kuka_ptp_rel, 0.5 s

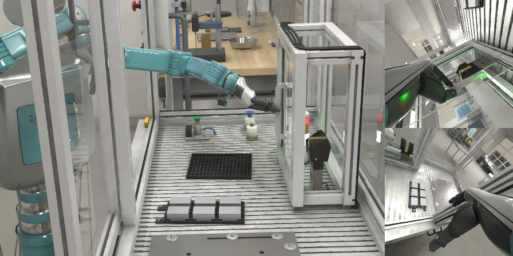R joints 124 8 -77 110 -99 105 -80, 409 34 343, 0 0 -100, 100 0 0, 96, tips 15 -12 123, 21 106 124, 4 106 125. L joints 50 71 -38 102 25 -36 -23, 639 487 237, 67 66 -34, -70 71 1, 0, tips 15 -38 124, 17 -57 126, 6 -44 69. Torso joints 251. Camera 1726 -880 818, -68 64 -35, 69 72 -4

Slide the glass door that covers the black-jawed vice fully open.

R: PTP_REL {A1 -0.03, A2 0.07, A3 -0.01, A4 0.00, A5 -0.03, A6 -0.03, A7 -0.08}
L: PTP_REL {A1 -12.17, A2 16.44, A3 2.58, A4 3.17, A5 -4.90, A6 12.30, A7 16.22}
L: SET_thumb({thumb_x -0.5, thumb_y 1.1, thumb_z 1.4})
L: SET_middle({middle_x 0.0, middle_y -0.1, middle_z -4.2})
